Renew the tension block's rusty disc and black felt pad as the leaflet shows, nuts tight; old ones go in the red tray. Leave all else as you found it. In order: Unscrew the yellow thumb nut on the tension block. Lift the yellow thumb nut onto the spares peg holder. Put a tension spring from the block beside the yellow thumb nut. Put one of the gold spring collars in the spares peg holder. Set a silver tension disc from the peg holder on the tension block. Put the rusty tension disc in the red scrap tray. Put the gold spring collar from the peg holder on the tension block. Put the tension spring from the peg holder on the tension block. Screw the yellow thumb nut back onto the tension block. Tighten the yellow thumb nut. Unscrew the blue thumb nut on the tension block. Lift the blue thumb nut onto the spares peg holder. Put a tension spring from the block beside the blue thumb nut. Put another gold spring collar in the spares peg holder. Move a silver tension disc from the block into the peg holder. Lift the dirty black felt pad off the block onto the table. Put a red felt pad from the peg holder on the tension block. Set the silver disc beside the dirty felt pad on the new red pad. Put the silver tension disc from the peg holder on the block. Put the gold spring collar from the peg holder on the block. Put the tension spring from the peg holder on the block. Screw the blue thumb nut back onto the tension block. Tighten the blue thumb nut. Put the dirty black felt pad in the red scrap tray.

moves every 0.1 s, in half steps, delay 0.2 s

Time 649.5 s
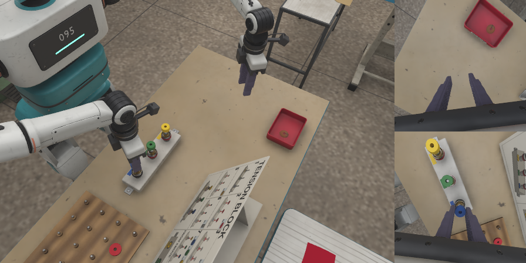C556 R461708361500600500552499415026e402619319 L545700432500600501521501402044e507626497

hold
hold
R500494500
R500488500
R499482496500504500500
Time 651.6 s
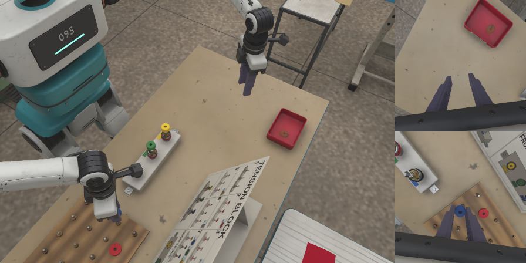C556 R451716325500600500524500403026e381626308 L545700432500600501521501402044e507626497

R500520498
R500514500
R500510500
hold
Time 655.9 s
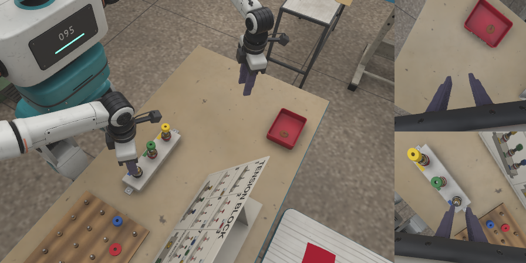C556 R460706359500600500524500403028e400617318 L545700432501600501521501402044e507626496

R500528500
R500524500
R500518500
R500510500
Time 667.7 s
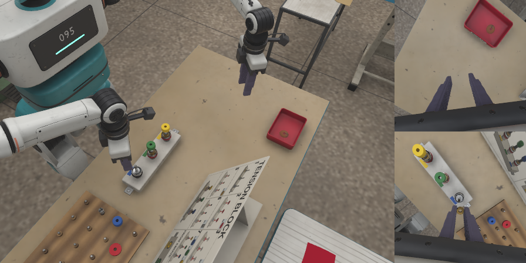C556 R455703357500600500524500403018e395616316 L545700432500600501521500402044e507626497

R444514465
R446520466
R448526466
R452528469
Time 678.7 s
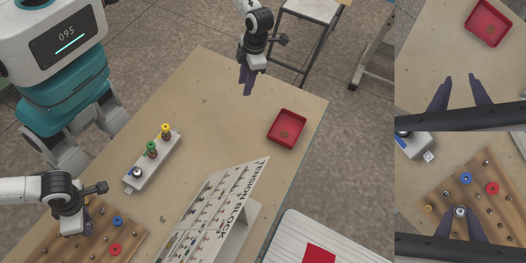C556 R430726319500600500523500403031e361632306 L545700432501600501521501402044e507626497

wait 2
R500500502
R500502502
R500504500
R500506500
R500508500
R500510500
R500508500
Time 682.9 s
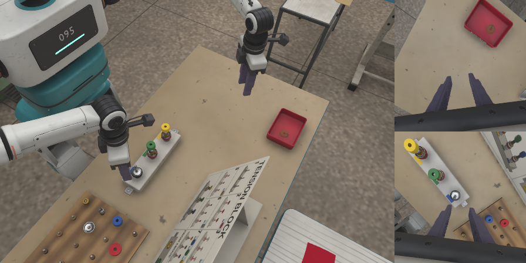C556 R457705356499600500523500403045e397619316 L545700432501600501521501402044e507626496

R505542503500500498503
R500540500500500500495
R498534498
R500530500
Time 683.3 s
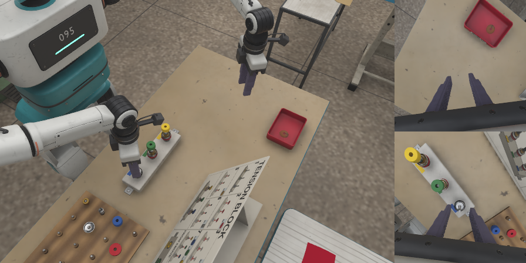C556 R461713360500600500523500403048e403622318 L545700432501600501521501402044e507626496

R500524500
R500516500
R502510500
R502506500
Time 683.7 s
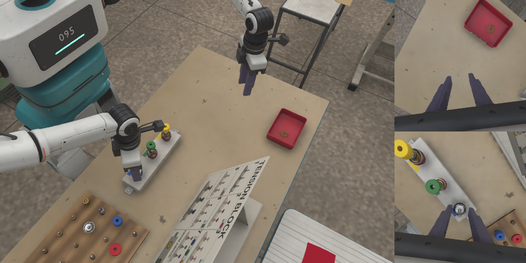C556 R460719360499600500523500403043e404626318 L545700432501600501521501402044e507626497

hold
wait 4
R500502502500500500497
R499504506
R497504503500500500507
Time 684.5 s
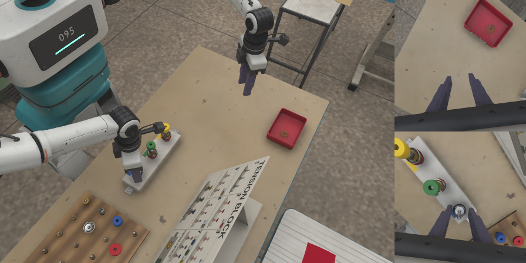C556 R461721360500600500523500403043e405626318 L545700432500600501521501402044e507626497

hold
R500500500
R500500500500500500487
hold
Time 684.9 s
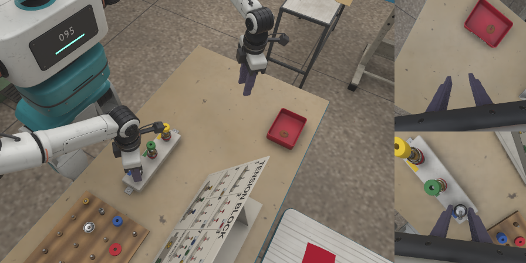C556 R460721361500600500523500403040e405627319 L545700432501600501521501402044e507626497

R500500500
hold
hold
hold
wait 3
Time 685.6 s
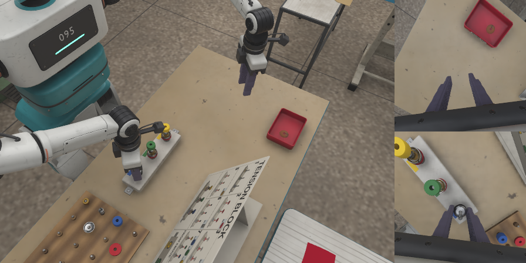C556 R460721361500600500523500403033e405627319 L545700432501600501521501402044e507626497

hold
R500498500
R500494500
R500490500
R502486500
R502482500
R500478502
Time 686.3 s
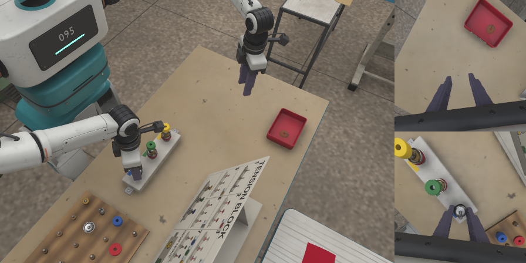C556 R460720361500600500523500403033e405626319 L545700432500600501521501402044e507626497

R498472502
R500468502
R500464502
R500462502
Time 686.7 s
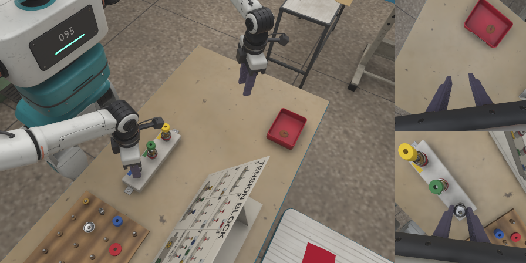C556 R460715361500600500523500403033e404624318 L545700432500600501521501402044e507626496

R496466509500498500500
R490474516500496500500e497480505
R484488525500496500500e503484507
R481500533500496500500
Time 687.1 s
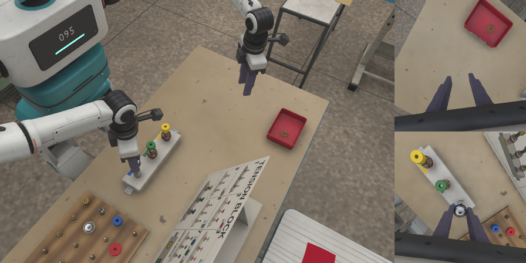C556 R460708362500600500524500403033e402620319 L545700432500600501521501402044e507626497

R480504535500494500500
R478506534502494500500
R478504534502494500500
R478504534500494502500
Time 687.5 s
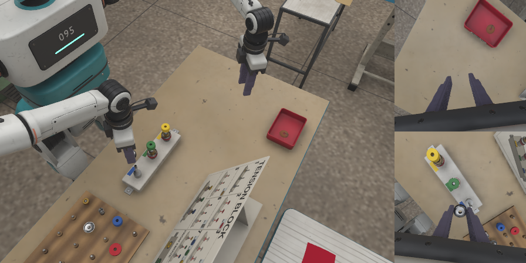C556 R456706368500600499527499404033e403618320 L545700432501600501521501402044e507626496

R479502532500494502500
R479504532500494500500
R479508532502494500500
R481512531502494500500
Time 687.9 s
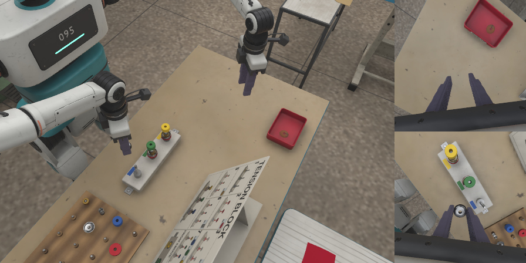C556 R452707376500600500532500405033e405617322 L545700432500600501521501402044e507626496

R484520527500496500500
R487530522500496500500
R493536515e516510510
R497538505
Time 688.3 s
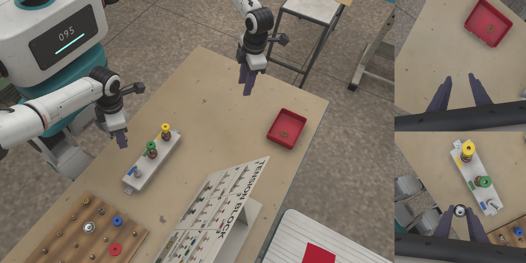C556 R447710383500600500536500407033e409618324 L545700432501600501521501402044e507626496

R500538500
R502538500
R500536500
R500532500
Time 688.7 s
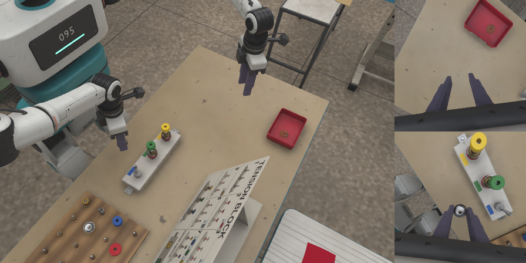C556 R446718384500600500537500407033e412621325 L545700432501600501521501402044e507626497

R500528500
R500524500
R500520500
R500516500
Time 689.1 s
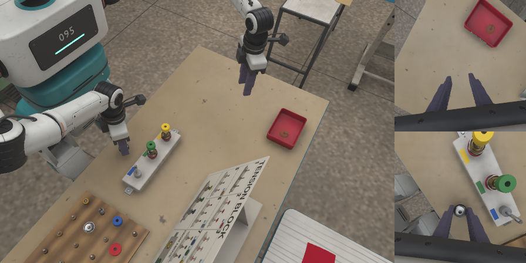C556 R446726384499600500537500407033e414626325 L545700432501600501521501402044e507626497

R500514500
R498512500
R498510500
R500506500
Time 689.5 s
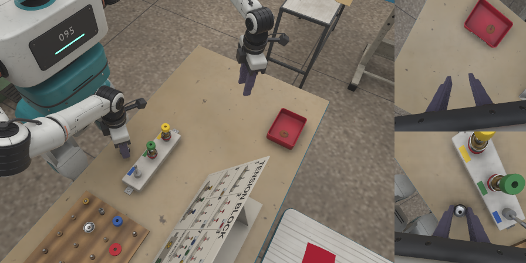C556 R447730384500600500537500407033e415628326 L545700432501600501521501402044e507626497

hold
hold
hold
hold
hold
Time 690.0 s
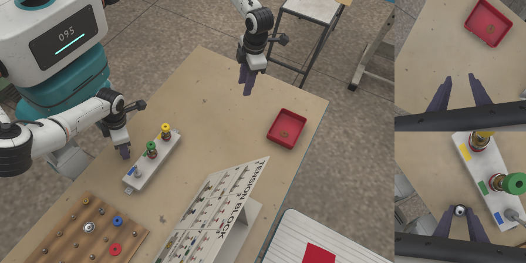C556 R446731384500600500537500407033e415629326 L545700432500600501521501402044e507626497

R500500500500500500514
R500500500500500500509
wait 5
R500500500500500500505
hold
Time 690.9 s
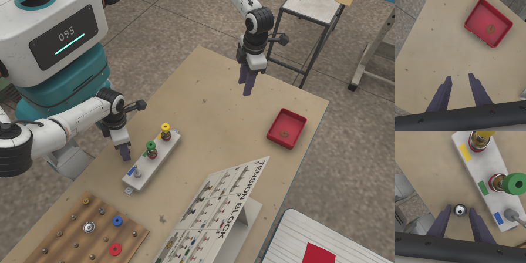C556 R446731384500600500537500407047e415629326 L545700432501600501521501402044e507626497

hold
hold
R500496500
R500492500
R500492500
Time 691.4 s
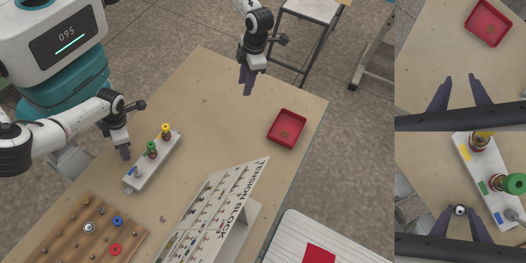C556 R446731384500600500537500407042e415629326 L545700432501600501521501402044e507626497

R500494500
R500496500
hold
hold
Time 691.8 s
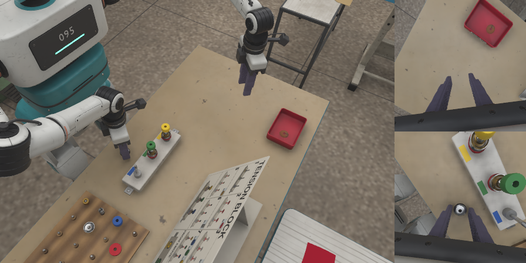C556 R446729384500600500537500407042e415628326 L545700432501600501521501402044e507626497

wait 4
R500500498
hold
R501500496
R503500497
R503500495
R501500494
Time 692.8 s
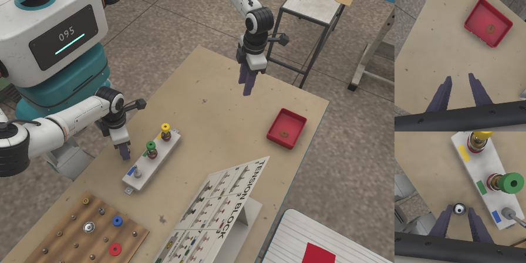C556 R447729384500600500537500407042e414628325 L545700432501600501521501402044e507626497

R501500494
R503500497
R503500497
R503500497
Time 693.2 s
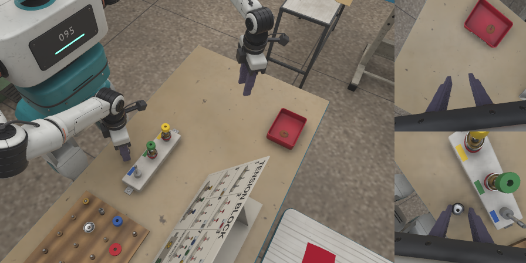C556 R447729383500600500537500407042e414628325 L545700432501600501521501402044e507626497

R501500494
R501500494
R501500494
R503500495
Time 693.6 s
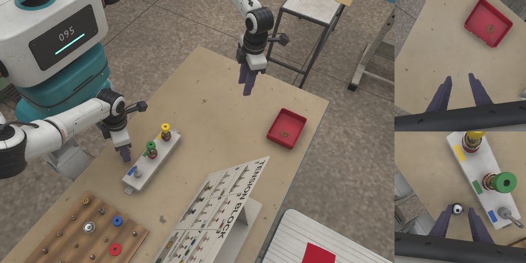C556 R447729382500600500537500407042e413628324 L545700432501600501521501402044e507626497

R503500495
R501500496
R501502496
hold
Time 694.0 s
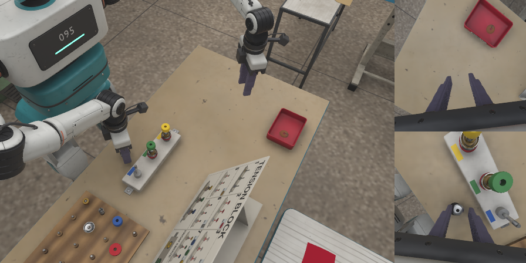C556 R448729381500600500537500407042e413628324 L545700432500600501521501402044e507626497

hold
hold
hold
hold
hold
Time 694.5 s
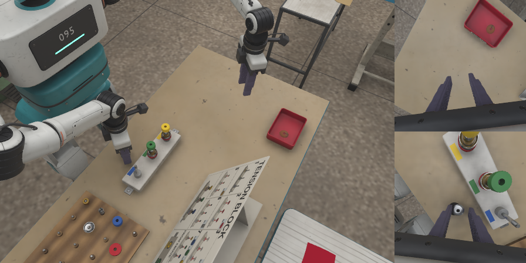C556 R448730380500600500537500407042e412628324 L545700432501600501521501402044e507626497

R500498498
hold
R501498496
R503500497
R503500497
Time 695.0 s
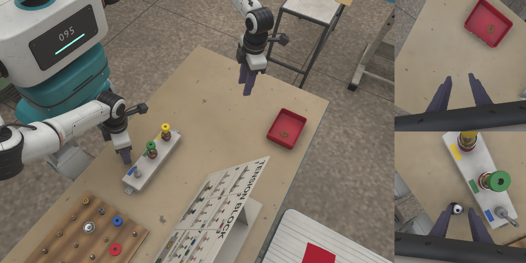C556 R448729380500600500537500407042e412628323 L545700432501600501521501402044e507626497

hold
R500500498
hold
hold
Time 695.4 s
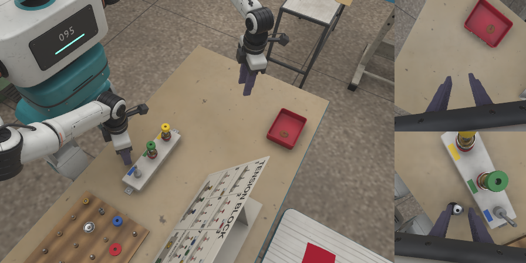C556 R448729379500600500537500407042e412628323 L545700432501600501521501402044e507626497

hold
hold
R500500500500500500504
hold
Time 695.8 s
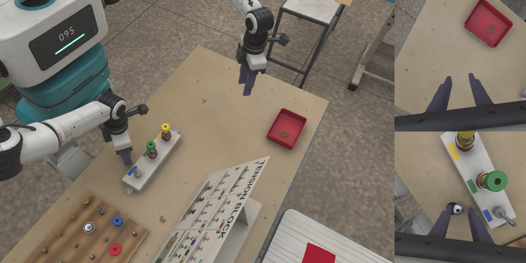C556 R448729379500600500537500407042e412628323 L545700432501600501521501402044e507626497

hold
hold
hold
R500496500
R500492502
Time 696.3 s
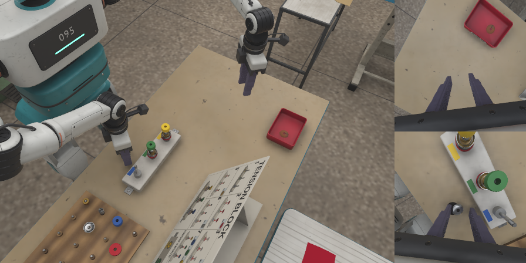C556 R449729379500600500537500407046e412628323 L545700432501600501521501402044e507626497

R500482502
R500472502
R500464500e494472501
R500456500
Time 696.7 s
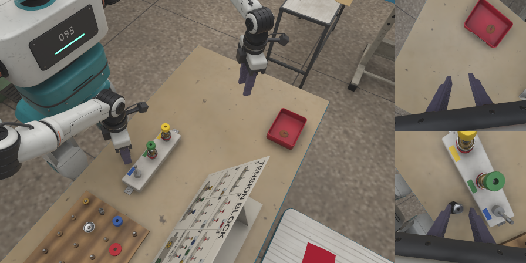C556 R449726379500600500537500407046e411627323 L545700432500600501521501402044e507626497

R500446500
R499438496
R502436482500504500500
R504442464500508500500
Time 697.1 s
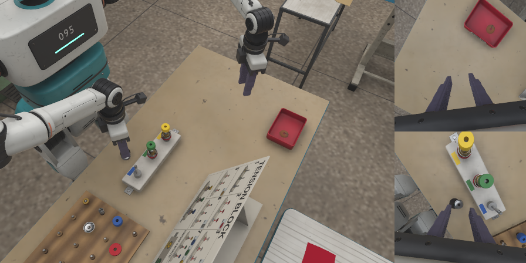C556 R448716379500600500537500407046e409621323 L545700432500600501521501402044e507626496

R506462444500510500500
R509484430500512502500
R509496422500514502500
R509500420500514500500
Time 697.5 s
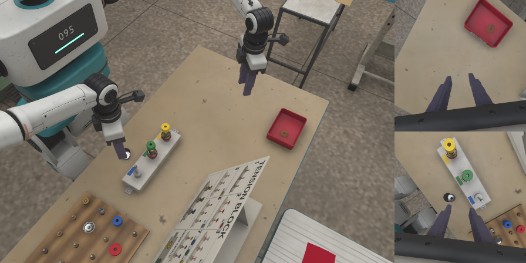C556 R449705370500600500531500405046e400616319 L545700432500600501521500402044e507626497

R507502420498514500500
R507504422498514500503
R509502422498514500500e468504489
R509500420498514500500e471502492
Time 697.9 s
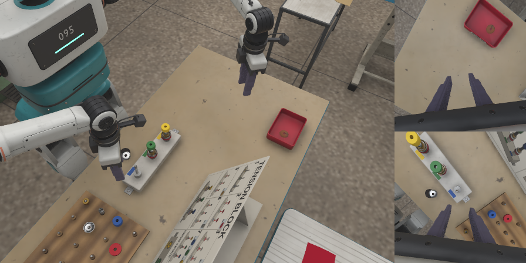C556 R451705352500600500520500402046e391618313 L545700432501600501521500402044e507626497

R507502420500514500495
R507510420500514500500
R503518423498512500500
R500522426498510500504
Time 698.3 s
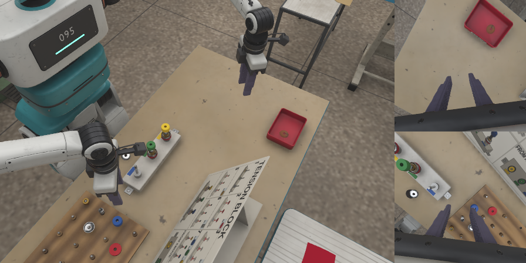C556 R452706335500600501510501400049e384620311 L545700432501600501521501402044e507626497

R497522430498508500500
R497524432500508500500
R497524438500506500500
R496526444498506500500
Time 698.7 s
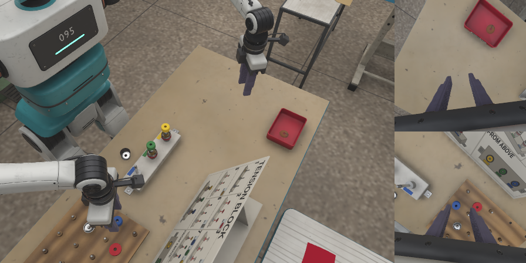C556 R452710318500600500503500400043e380624309 L545700432501600501521500402044e507626497

R498530454498506500500
R497534467e504510499
R498536479498502500500
R498538489
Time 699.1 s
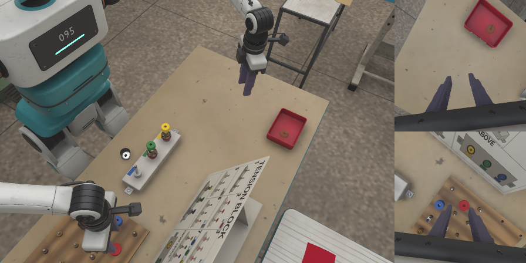C556 R451717307500600500498500400043e379628308 L545700432501600501521501402044e507626497

R499536496
R500530498
R500524500
R500520500
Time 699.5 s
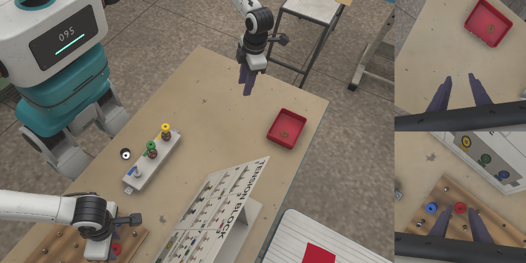C556 R451725305500600500497500400043e380631307 L545700432501600501521501402044e507626497

R500516500
R502510500
R502504500
hold
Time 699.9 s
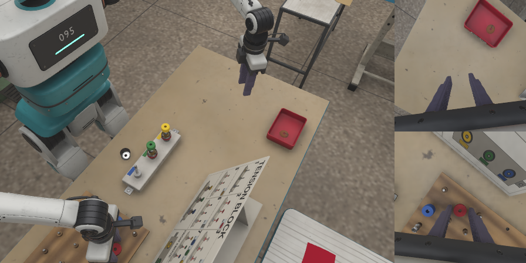C556 R451729305500600500497500400043e381633307 L545700432501600501521501402044e507626497

hold
hold
hold
R500500500500500500484
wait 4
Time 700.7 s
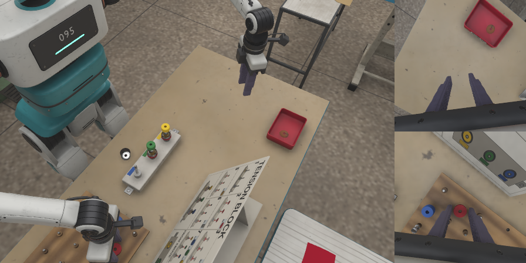C556 R451729305500600500497500400040e381634307 L545700432501600501521501402044e507626497

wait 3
R500494500
R500488500
R502478500
R500468500
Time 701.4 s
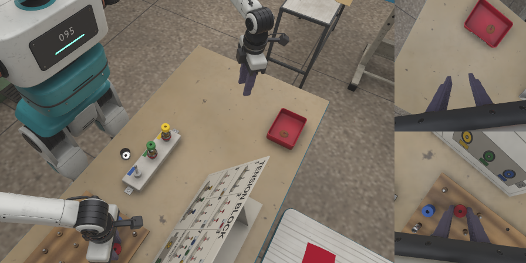C556 R451728305500600499498499400033e381633307 L545700432500600501521501402044e507626497

R498458502
R499452504
R504448517502498500500
R509448535502496500500
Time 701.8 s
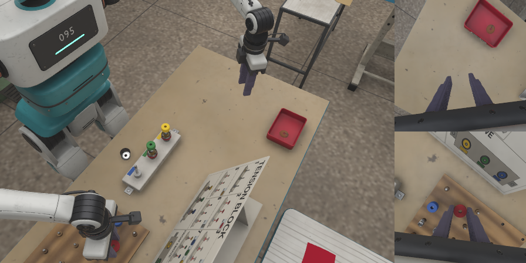C556 R451720305500600499498499400033e379631307 L545700432500600501521501402044e507626497

R515462554500494502500e517474508
R518476565500492502500e525476509
R517482571500492500500e526482512
R517482571500494500500
